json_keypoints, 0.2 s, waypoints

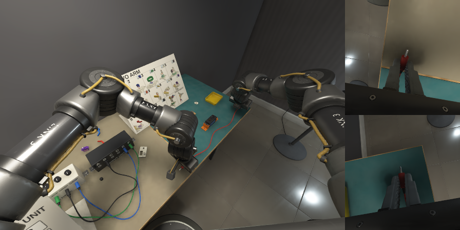R 715 -467 31, 38 -43 -82, -75 -66 0, 11. L 376 -77 30, 10 -12 -99, 76 65 0, 11. Base. Camera 131 -7 629, 67 -5 -74, -7 -100 0
{"right": {"points": [669.7, -415.7, 129.1, 727.0, -457.2, 31.0, 704.0, -477.4, 30.9]}, "left": {"points": [363.1, -63.2, 149.0, 387.2, -67.2, 30.5, 364.0, -87.1, 30.4]}, "base": [0.0, 0.0, 0.000]}

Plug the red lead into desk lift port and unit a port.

{"right": {"points": [656.1, -413.1, 176.0, 714.0, -452.4, 78.1, 699.5, -466.3, 77.2]}, "left": {"points": [363.8, -54.9, 192.9, 391.4, -68.1, 76.4, 375.2, -80.6, 75.8]}}
